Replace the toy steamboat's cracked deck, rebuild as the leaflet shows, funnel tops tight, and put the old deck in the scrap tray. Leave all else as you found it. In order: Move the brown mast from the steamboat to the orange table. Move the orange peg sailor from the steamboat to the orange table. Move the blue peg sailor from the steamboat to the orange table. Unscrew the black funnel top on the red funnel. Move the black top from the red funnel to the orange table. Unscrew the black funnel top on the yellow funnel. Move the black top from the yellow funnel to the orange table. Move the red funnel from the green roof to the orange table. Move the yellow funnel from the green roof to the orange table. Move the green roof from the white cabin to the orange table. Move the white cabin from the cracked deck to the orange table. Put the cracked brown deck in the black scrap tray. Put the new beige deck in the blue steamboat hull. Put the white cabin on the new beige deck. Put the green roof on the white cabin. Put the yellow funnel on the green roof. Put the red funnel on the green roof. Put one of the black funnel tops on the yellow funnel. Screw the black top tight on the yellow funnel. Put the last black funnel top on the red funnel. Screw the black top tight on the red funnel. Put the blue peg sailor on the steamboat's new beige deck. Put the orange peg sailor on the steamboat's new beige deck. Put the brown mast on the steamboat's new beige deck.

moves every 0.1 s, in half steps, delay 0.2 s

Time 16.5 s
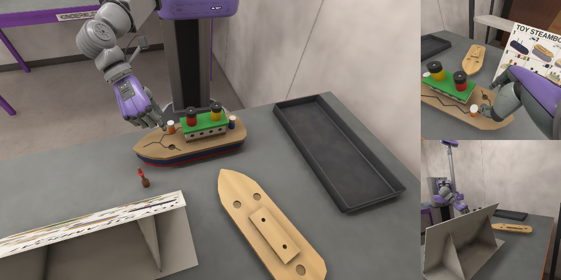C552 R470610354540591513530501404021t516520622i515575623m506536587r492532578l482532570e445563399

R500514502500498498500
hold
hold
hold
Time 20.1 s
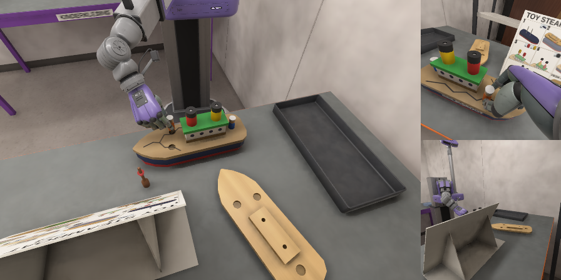C552 R470619357540591512529500404000t515532622i516562622m507532572r492528565l484531557e445569400

R398488465
R392514464
R394534465
R402552468
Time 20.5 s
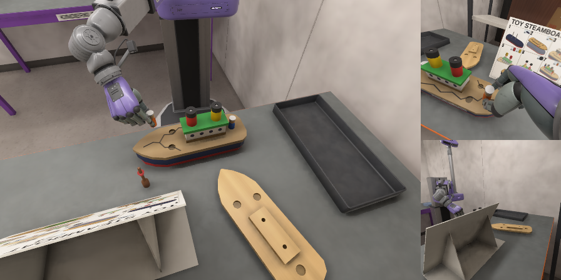C552 R454613352541591513529500404000t515532622i516562622m507533570r492528564l483531556e428567393

R415570472
R436582480
R461586488
R483572495
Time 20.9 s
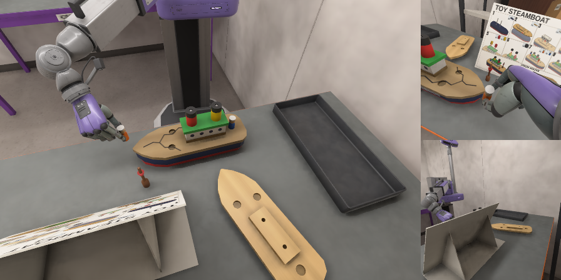C552 R435625345541590513530500405000t515532622i516562622m507533570r492528564l483531556e413578386

R494548499
R498524502
hold
hold
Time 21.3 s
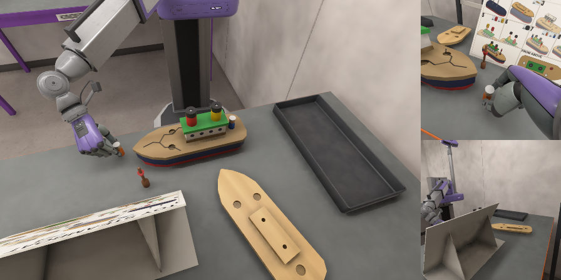C552 R431638344541590513530500404000t515532622i516562622m507533570r492528564l483531556e410588385

hold
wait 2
R500502500
R500506500t501509497i501493498r500500499
Rt500503499i500498499
